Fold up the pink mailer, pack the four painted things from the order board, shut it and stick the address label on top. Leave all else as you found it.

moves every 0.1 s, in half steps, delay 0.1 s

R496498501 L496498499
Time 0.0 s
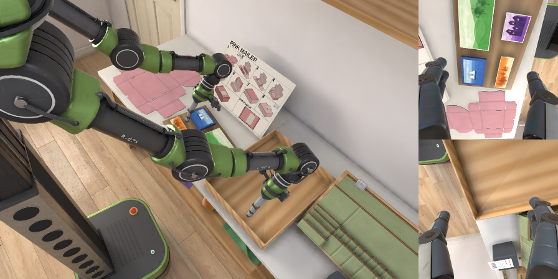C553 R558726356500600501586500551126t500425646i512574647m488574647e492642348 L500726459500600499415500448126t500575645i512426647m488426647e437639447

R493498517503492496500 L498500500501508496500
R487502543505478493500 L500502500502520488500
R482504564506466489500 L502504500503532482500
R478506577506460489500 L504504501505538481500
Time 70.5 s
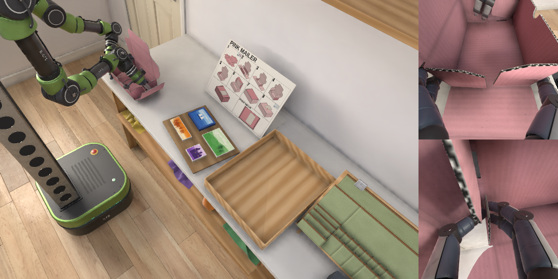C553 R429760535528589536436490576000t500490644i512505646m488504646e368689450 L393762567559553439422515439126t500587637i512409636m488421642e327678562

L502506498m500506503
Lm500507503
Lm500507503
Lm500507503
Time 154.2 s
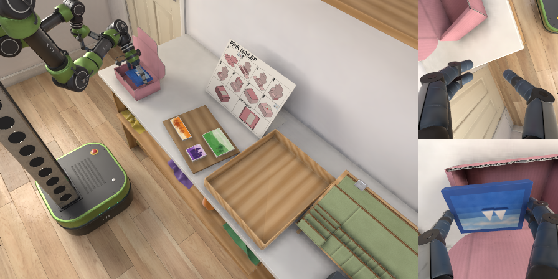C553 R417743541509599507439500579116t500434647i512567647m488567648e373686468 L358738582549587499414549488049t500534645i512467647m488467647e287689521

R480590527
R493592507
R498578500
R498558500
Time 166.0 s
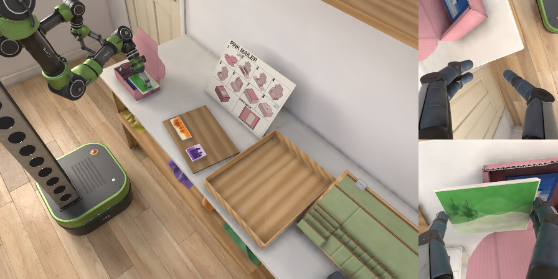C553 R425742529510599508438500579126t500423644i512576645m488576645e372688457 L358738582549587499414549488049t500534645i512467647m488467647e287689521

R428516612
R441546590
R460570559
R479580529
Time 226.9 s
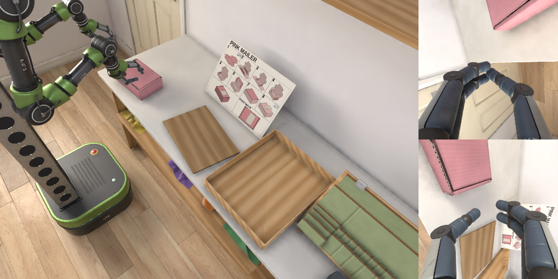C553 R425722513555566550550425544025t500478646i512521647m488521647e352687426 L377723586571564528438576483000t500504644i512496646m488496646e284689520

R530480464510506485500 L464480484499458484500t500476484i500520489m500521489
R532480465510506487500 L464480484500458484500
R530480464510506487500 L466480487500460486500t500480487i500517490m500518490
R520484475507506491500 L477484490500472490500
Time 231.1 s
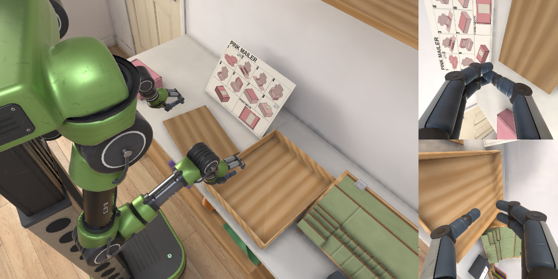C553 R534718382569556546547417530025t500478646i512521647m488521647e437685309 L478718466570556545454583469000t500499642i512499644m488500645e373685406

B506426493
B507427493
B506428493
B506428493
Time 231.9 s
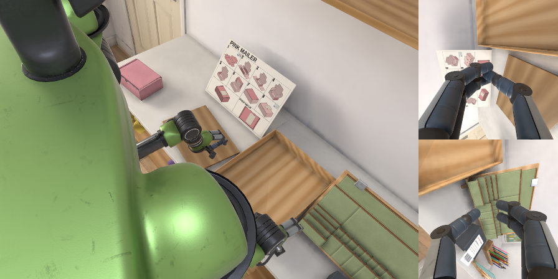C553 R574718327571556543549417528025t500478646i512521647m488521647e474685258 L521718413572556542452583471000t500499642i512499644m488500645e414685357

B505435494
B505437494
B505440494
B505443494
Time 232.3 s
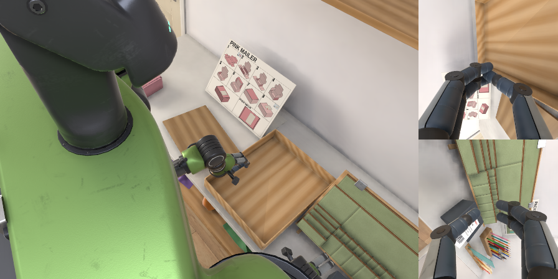C553 R591718301572556542549417527025t500478646i512521647m488521647e489685234 L540718389573556541452583472000t500499642i512499644m488500645e431685335

B505445495
B505447495
B505450495
B504453496
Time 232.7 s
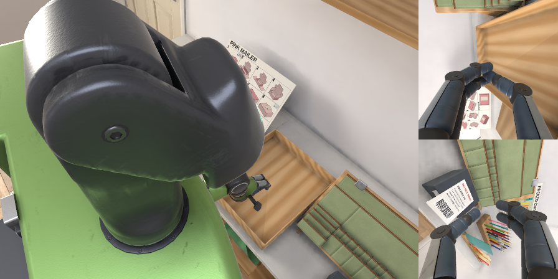C553 R605718279572556540549417526025t500478646i512521647m488521647e503685214 L556718368573556539452583473000t500499642i512499644m488500645e446685315

B504456496
B503459496
B503462496
B503465497
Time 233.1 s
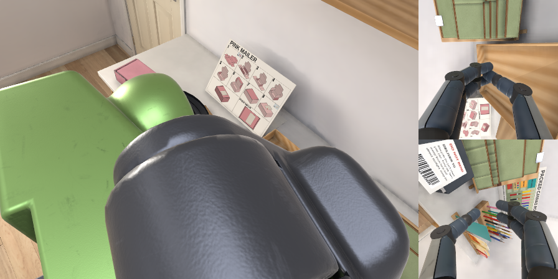C553 R616718261573556539550417525025t500478646i512521647m488521647e513685197 L568718350574556538451583473000t500499642i512499644m488500645e457685300

B503469497
B502473497
B502477498
B502480499
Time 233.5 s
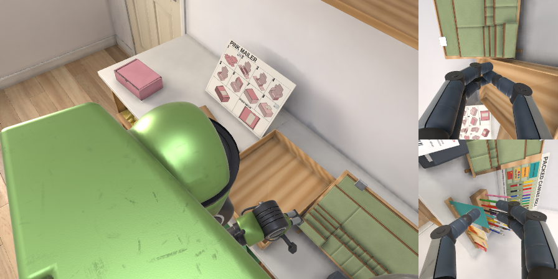C553 R624718248573556539550417525025t500478646i512521647m488521647e520685186 L577718338574556538451583474000t500499642i512499644m488500645e465685288

B502484499
B501488498
B501492499
L498500502 B500495500
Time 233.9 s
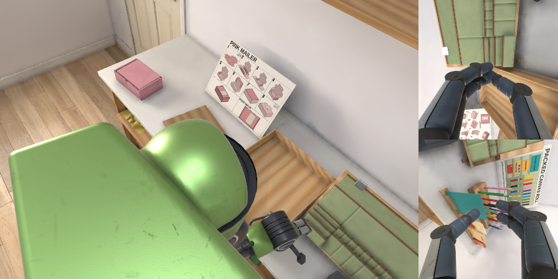C553 R628718242573556538550417525025t500478646i512521647m488521647e524685179 L581718332574556537451583474000t500499642i512499644m488500645e470685282

hold
hold
hold
hold
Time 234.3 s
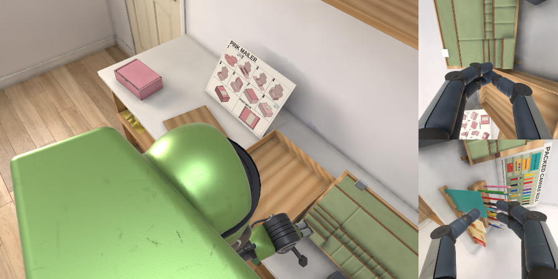C553 R629718241574556538550417525025t500478646i512521647m488521647e524685178 L581718331574556537451583474000t500499642i512499644m488500645e470685281

hold
hold
R462508522498490502500
R422514545497478504500
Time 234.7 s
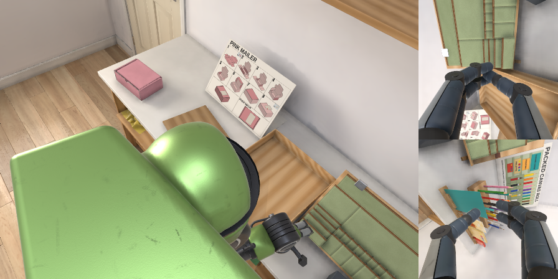C553 R629718241574556538550417525025t500478646i512521647m488521647e524685178 L581718331574556537451583474000t500499642i512499644m488500645e470685281

R393520562497470506500
R386524569497468508500
R391530574497470508500
R399540577495472505500
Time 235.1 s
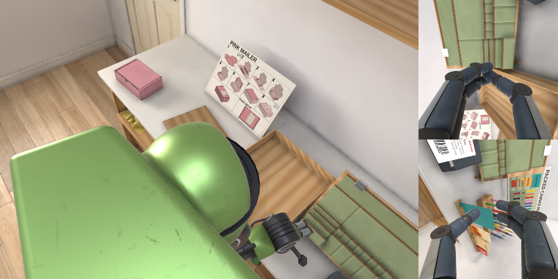C553 R614720250566558547548419533025t500478646i512521647m488521647e525683170 L581718331574556537451583474000t500499642i512499644m488500645e470685281

R415554576497480504500
R432564572500486502500
R450564563500492502500
R462558549
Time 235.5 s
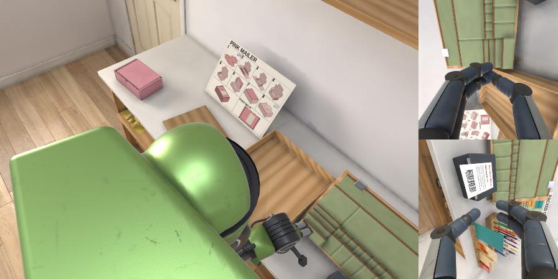C553 R599729263559561553545421540025t500478646i512521647m488521647e534683165 L581718331574556537451583474000t500499642i512499644m488500645e470685281

R475538530
hold
hold
hold
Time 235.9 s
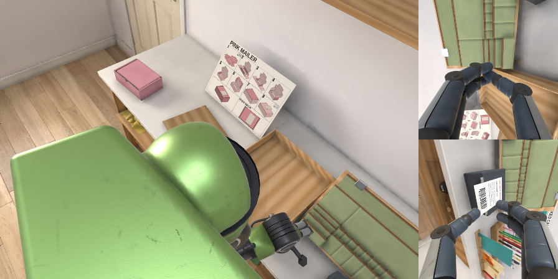C553 R594736269558561554545421542025t500478646i512521647m488521647e539685166 L581718331574556537451583474000t500499642i512499644m488500645e470685281

hold
R509516505
R517532511500498500500
R522544516
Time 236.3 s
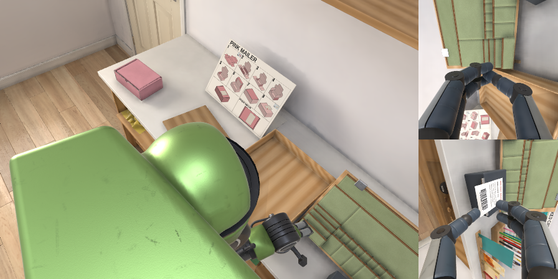C553 R595738270557561554545421542025t500478646i512521647m488521647e539685167 L581718331574556537451583474000t500499642i512499644m488500645e470685281

R522548516
R520548515500498500500
R518544517
R518530517
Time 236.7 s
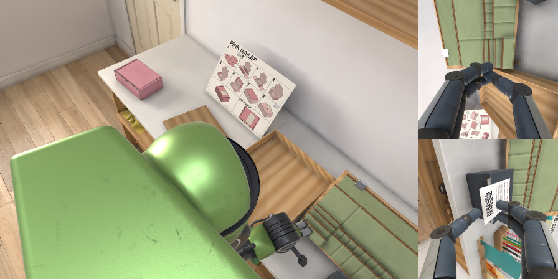C553 R599745273557561555545421542025t500478646i512521647m488521647e539686171 L581718331574556537451583474000t500499642i512499644m488500645e470685281

R520514517
R514504512
hold
hold
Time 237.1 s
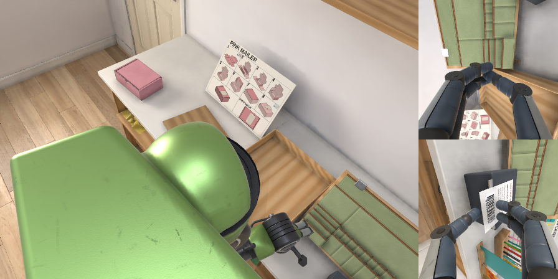C553 R601748275557561555545421542025t500478646i512521647m488521647e540687175 L581718331574556537451583474000t500499642i512499644m488500645e470685281

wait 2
Rt500505500i500495500m500495500
hold
Rt500505500i500495500m500495500
Rt500505500i500494500m500495500
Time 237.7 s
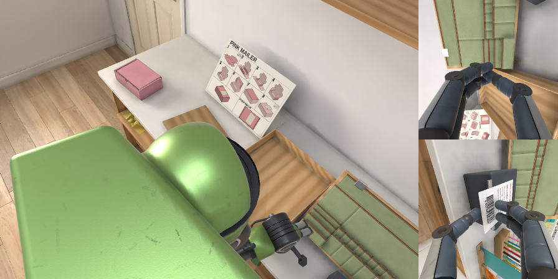C553 R602748275557561555545421542019t500481646i512518647m488518647e541687176 L581718331574556537451583474000t500499642i512499644m488500645e470685281

Rt500505500i500495500m500495500
Rt500505500i500494500m500495500
Rt500505500i500494500m500495500
Rt500505500i500494500m500495500
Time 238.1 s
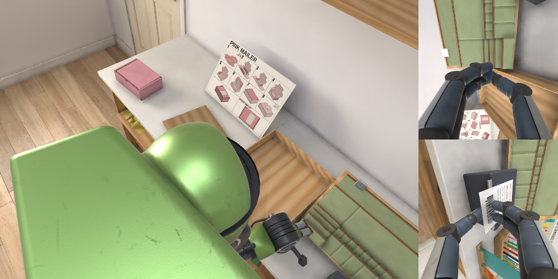C553 R602748275557561555545421542008t500487646i512512647m488513647e541687176 L581718331574556537451583474000t500499642i512499644m488500645e470685281

Rt500505500i500494500m500495500
Rt500501500i500499500m500495500
Rt500504498i500496498m500497499
Rt500510495i500491496m500493497
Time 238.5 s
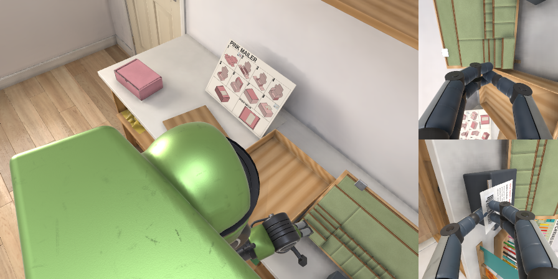C553 R602748275557561555544421542002t500490646i512509648m488509647e540687176 L581718331574556537451583474000t500499642i512499644m488500645e470685281

Rt500516492i500487494m500489494
Rt500516492i500486494m500488494
Rt500514493
Ri500486493m500488494
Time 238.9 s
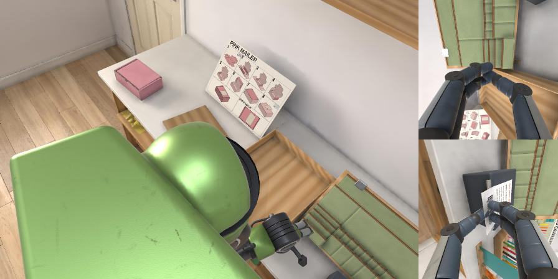C553 R602748276557561555544421542000t500493645i512508647m488508647e540687176 L581718331574556537451583474000t500499642i512499644m488500645e470685281

R498500498
R498492500
R498480500i500486494
R498460500
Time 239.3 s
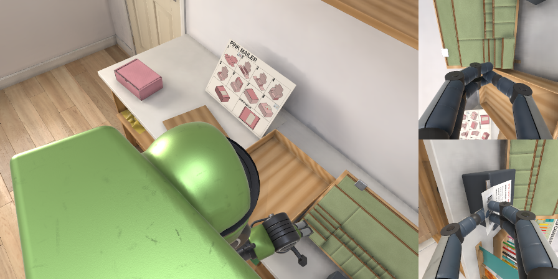C553 R602748276557561555544421542000t500493644i512508647m488508646e540687176 L581718331574556537451583474000t500499642i512499644m488500645e470685281

R496444497
R495428495
R493420493
R489418490t500510495m500488495
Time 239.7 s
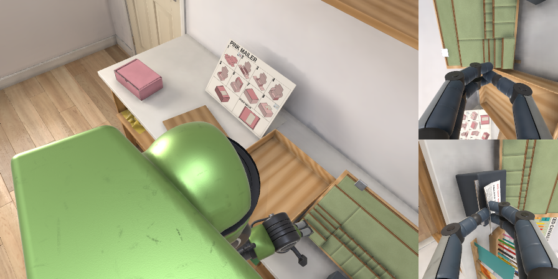C553 R602740276556561555545421542000t500495643i512507646m488507646e540687175 L581718331574556537451583474000t500499642i512499644m488500645e470685281

R486418486
R484420483
R482426483
R486446488
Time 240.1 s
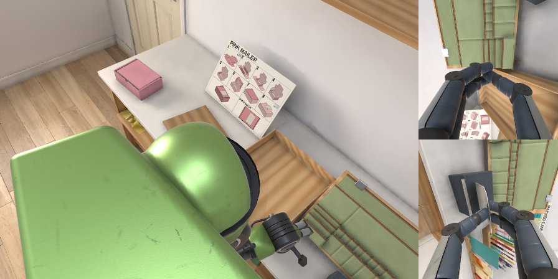C553 R600726273556562555545421542000t500495644i512507646m488507646e539687173 L581718331574556537451583474000t500499642i512499644m488500645e470685281

hold
hold
hold
hold
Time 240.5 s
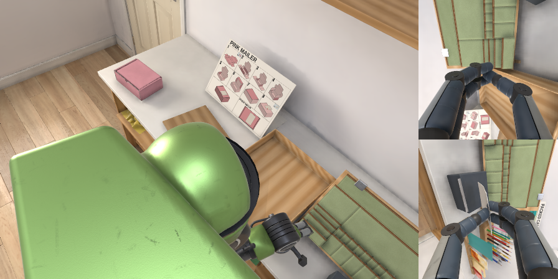C553 R598720272556562555545421542000t500495644i512507646m488507646e539686172 L581718331574556537451583474000t500499642i512499644m488500645e470685281

hold
B500504501
B499511504
B498520506
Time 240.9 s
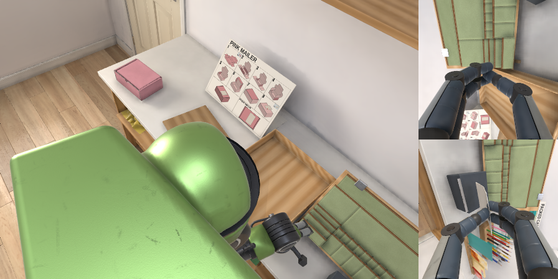C553 R598720272556561555545421542000t500495644i512507646m488507646e539686172 L581718331574556537451583474000t500499642i512499644m488500645e470685282

B498528508
Rt500509496i500487494m500488494 B497536511
B496542513
B496548515
